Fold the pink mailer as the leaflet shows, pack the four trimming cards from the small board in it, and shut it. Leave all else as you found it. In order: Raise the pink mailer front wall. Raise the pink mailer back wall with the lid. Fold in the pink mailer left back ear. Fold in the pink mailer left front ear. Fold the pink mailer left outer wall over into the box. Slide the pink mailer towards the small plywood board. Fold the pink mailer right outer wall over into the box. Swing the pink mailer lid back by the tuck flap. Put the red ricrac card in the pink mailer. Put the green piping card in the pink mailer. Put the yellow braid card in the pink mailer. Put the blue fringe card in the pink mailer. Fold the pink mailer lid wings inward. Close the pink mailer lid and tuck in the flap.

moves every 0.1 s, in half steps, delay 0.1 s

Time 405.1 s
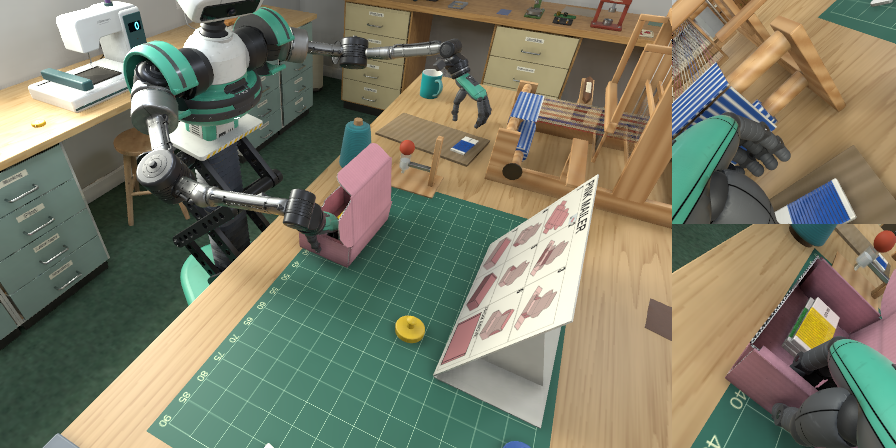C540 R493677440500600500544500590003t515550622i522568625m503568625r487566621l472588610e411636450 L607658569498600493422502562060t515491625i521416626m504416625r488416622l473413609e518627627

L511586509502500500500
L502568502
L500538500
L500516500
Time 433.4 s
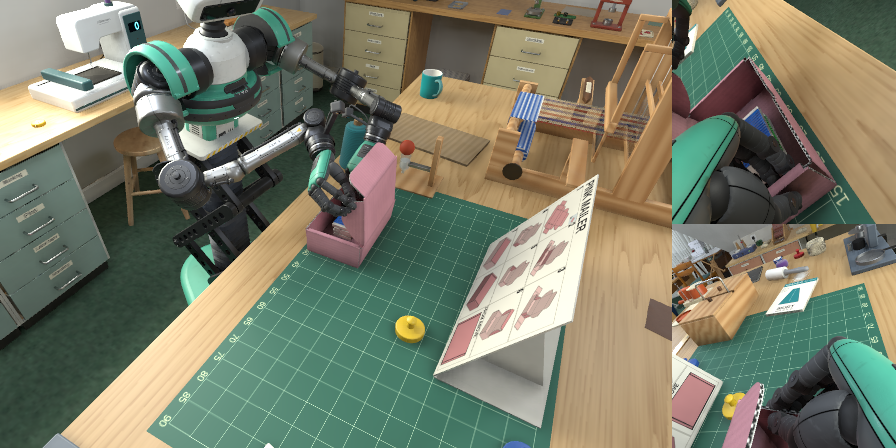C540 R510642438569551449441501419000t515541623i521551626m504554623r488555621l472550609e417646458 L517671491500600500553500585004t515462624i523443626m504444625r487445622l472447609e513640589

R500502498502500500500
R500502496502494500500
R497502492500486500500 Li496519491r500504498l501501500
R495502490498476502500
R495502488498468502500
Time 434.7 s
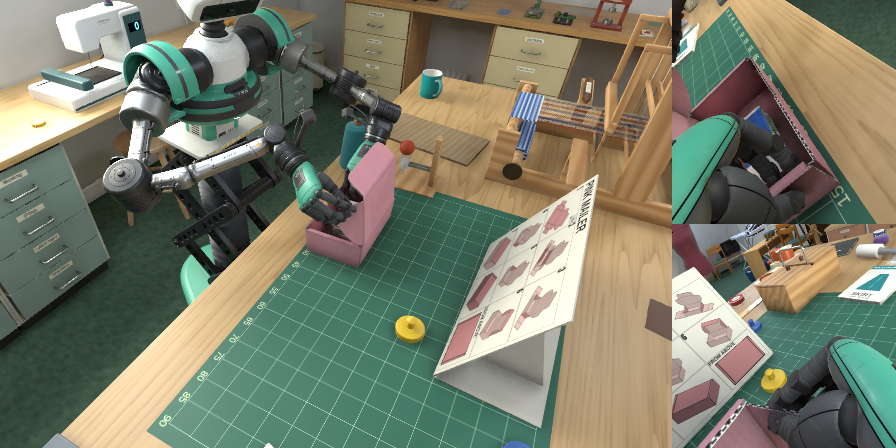C540 R509642434585552489490496401000t515541623i521551626m504554623r488555621l472550609e390641449 L517671491500600500553500585004t518463624i529444625m505445625r487446621l473447609e513640589

R499502488498472502500
R499502492498480502500 Li491520490r501503499
R499502494500488500500
hold
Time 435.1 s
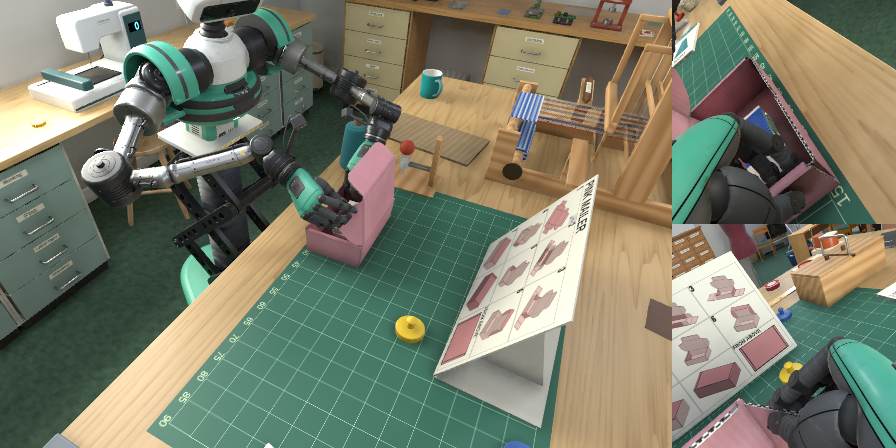C540 R509642433585553506510495401000t515541623i522551626m504554623r488555621l472550609e383636447 L517672491501600500552500585004t518463624i526444625m505445625r487446622l473447609e513640589

hold
hold
L496488500500494500500t501485495i501511496m500503499r500502499l500501500
L492476503498486500500t501500500i501500500m500501500r500501500l501500500
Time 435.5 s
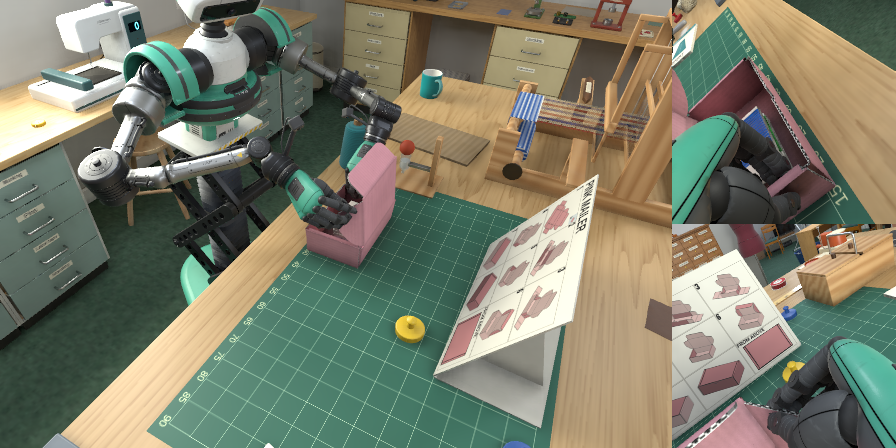C540 R509642433585552508513495401000t515541623i522551626m504554623r488554621l472550609e382635447 L517672491500600500553500585004t514462624i519443625m504444625r487445622l472446609e513640589

L490458505500478500500t500501500i500499500m500499500r500499500l500499500
R500500502i496471484m500492496 L491446509500476500500t500501500i499498500m500498500r500498500l500498500
L500444522497484494500t500500499i499497500m500497500r500498499l500498500
L510456539495494490500t500500499i499497500m500497500r500498499l500497500
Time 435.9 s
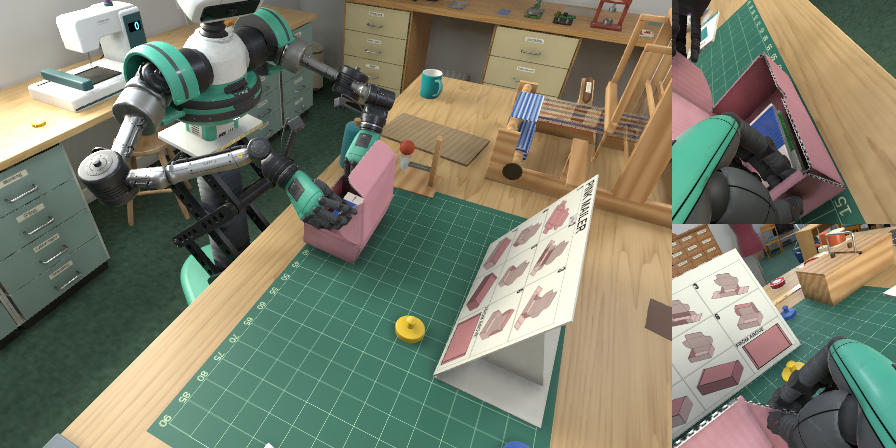C540 R509643433585552508513495401000t515541623i522552626m504553623r488553621l472550609e382635447 L515663492501600500541500591009t514466624i519442625m504442625r487442623l472444609e514638592

L519468552493500485500t500508500i500492500m500492500r500492499l499489500
L523474556492504483500t500513500i501487500m500487500r501487500l500482500
L529476554492504483500t501517500i502483500m500484500r501483500l500484500
L535474549495504484500t501518500i501482500m500482500r501482500l500481500
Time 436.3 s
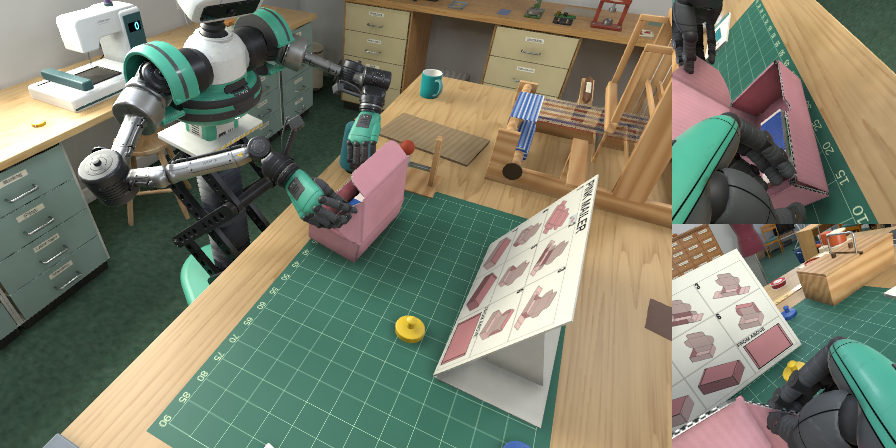C540 R509642433585552508513495401000t516541623i522552626m504553623r488553620l472550609e382635447 L519656502512599494541500591029t514475624i520431625m504431625r487432622l472430610e517637602

L540474543495504486500t500518500i501482500m500482500r500485500l500482499
L545474536495504486500t500517500i500484500m500484500r500483500l501483497
L553480525495504484500t500511500i500490500
L557484511493502485500i500496500l500495498
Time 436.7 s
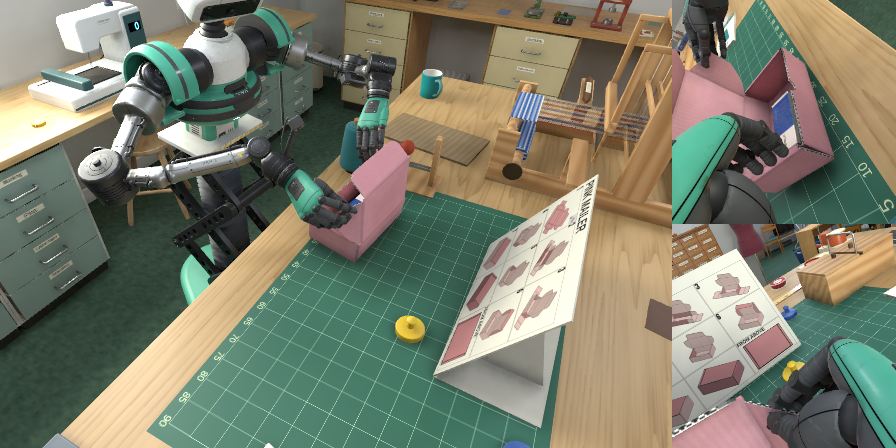C540 R509642433585552508513495401000t516541623i522552626m504553623r488553620l472550609e382635447 L528651510521597489543500590073t515496624i521409625m504409626r488411622l472408608e518636611

Ri496470483 L560492494493502487500e504486500
L561496482495502488500r500499500
L548500477497502490500
L532500479497502492500
